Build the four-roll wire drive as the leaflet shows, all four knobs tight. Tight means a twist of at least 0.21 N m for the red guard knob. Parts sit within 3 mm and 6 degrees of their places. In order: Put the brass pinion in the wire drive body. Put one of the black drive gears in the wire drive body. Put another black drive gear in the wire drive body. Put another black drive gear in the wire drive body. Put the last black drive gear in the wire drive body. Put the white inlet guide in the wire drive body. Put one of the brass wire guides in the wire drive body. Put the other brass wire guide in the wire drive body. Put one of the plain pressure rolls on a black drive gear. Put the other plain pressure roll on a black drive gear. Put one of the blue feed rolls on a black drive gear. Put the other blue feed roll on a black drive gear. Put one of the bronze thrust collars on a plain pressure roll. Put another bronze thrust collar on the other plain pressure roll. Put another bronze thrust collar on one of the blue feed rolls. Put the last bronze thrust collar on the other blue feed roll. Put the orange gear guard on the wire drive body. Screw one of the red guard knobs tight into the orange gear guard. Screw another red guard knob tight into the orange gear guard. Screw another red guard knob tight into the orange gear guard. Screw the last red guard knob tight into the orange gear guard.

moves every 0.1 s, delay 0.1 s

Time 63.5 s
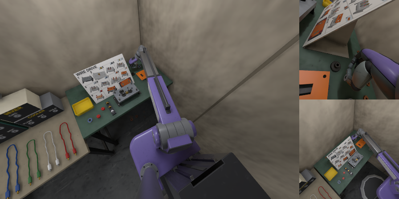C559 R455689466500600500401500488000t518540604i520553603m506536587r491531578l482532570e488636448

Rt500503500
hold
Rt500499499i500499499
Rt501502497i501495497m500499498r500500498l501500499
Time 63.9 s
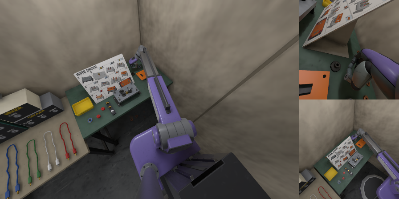C559 R455689466500600500401500488000t517541605i520554603m506536587r491531578l482532570e488636448

R501499499500502500500m500499497r500499497l501500498
R500500497500508500500t499496501i499505501m500499498r500500498l501500499
R500501495500515500500t498484503i497519503m500501501r499500500l500500501
R499503492500525500500t497478503i496525503m500501502r500501501
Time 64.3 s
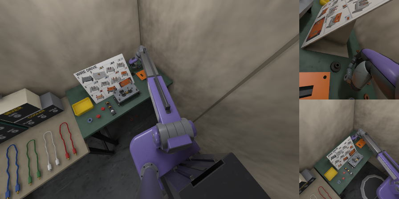C559 R455690465500600500400500502004t517531606i518564605m506536585r491531577l482532569e488636445

R499505489500534500500i497520501r500500501l500501502
R498506487500542500500t500490500
R498507486501545500500
R498508487501543500500
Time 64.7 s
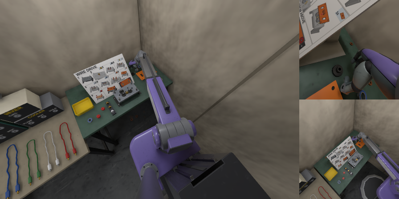C559 R454693461500600499412500548025t516518607i516579605m506536586r491531579l482532570e487638427

R498508488501536500500
R499509492501528500500
R499509494501519500500
hold
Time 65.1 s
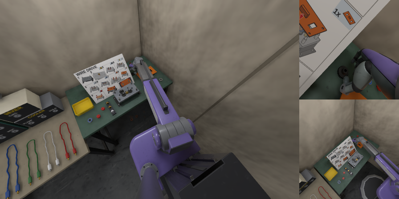C559 R453696458499600500438500578026t516517607i516579605m506536586r491531579l482532571e482641415

hold
R501499499
hold
hold
R501505500500501499500
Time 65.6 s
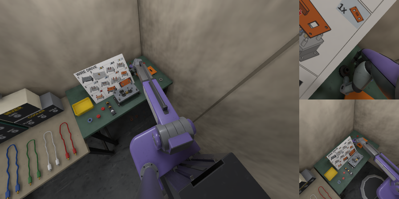C559 R453697457500600500440500580026t516517607i516579605m506536586r491531579l482532571e481642414

R501512500
R501516500
R501515499
R501510499
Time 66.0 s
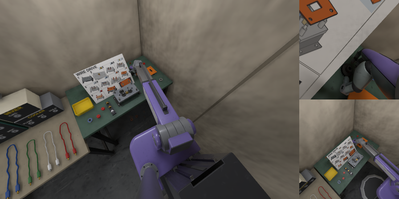C559 R454703457500600500440500580026t516517607i516579605m506536586r491531579l482532571e481646414

R500504499
hold
Rm500500501
hold
Rt500502499i500498500
Rt501504498i501495500
Rt501504498
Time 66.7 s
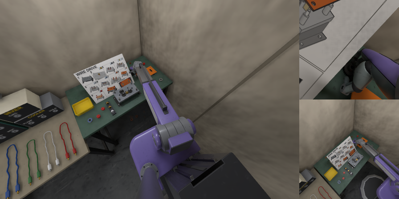C559 R453704457500600500440500580024t516518606i516578605m506536586r491531579l482532571e481647414

Rt501504498i501495500
Rt500505499i500495500
Rt500505499i499501500
Rt500501500i500499500
